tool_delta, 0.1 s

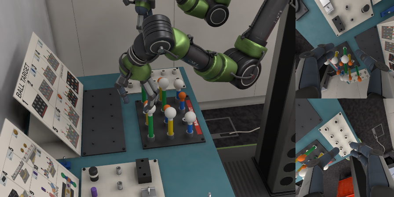R -36 637 1332, 0 100 0, 34 0 94, 26, tips 0 -22 146, 12 21 147, -12 21 147. L -53 618 836, 0 100 0, -89 0 46, 53, tips 0 36 145, 12 -34 147, -12 -35 147. Base. Camera 843, -2 59 81, 100 4 0

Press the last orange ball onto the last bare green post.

done
